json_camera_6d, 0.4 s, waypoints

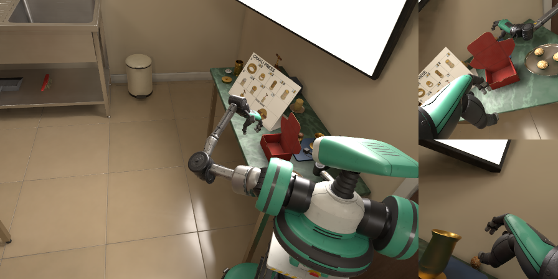R 669 20 1623, 48 -19 86, 53 -72 -45, 49, tips 15 15 124, 24 79 125, 6 79 125, -10 40 66, -21 39 60. L 204 -42 1517, -9 72 68, -89 25 -39, 54, tips 15 -13 124, 24 -81 125, 6 -82 125, -10 -40 66, -22 -39 59. Base. Camera 1920, 10 -72 -68
{"right": {"position": [0.669, 0.020, 1.623], "rotation": [-0.703, -0.667, 0.246, 0.526, -0.721, -0.451], "gripper": 0.049, "thumb": [0.015, 0.015, 0.124], "index": [0.024, 0.079, 0.125], "middle": [0.006, 0.079, 0.125], "ring": [-0.010, 0.040, 0.066], "little": [-0.021, 0.039, 0.060]}, "left": {"position": [0.204, -0.042, 1.517], "rotation": [0.455, 0.642, -0.618, -0.886, 0.254, -0.389], "gripper": 0.054, "thumb": [0.015, -0.013, 0.124], "index": [0.024, -0.081, 0.125], "middle": [0.006, -0.082, 0.125], "ring": [-0.010, -0.040, 0.066], "little": [-0.022, -0.039, 0.059]}, "base": [0.000, 0.000, 0.000]}

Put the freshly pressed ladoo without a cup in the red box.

{"right": {"position": [0.680, 0.012, 1.638], "rotation": [-0.761, -0.328, 0.560, 0.351, -0.934, -0.070], "gripper": 0.050, "thumb": [0.014, 0.014, 0.124], "index": [0.024, 0.079, 0.125], "middle": [0.006, 0.079, 0.125], "ring": [-0.010, 0.040, 0.066], "little": [-0.021, 0.039, 0.060]}, "left": {"position": [0.204, -0.042, 1.517], "rotation": [0.455, 0.642, -0.618, -0.886, 0.254, -0.388], "gripper": 0.054, "thumb": [0.015, -0.013, 0.124], "index": [0.024, -0.081, 0.125], "middle": [0.006, -0.082, 0.125], "ring": [-0.010, -0.040, 0.066], "little": [-0.021, -0.039, 0.059]}, "base": [0.000, 0.000, 0.000]}
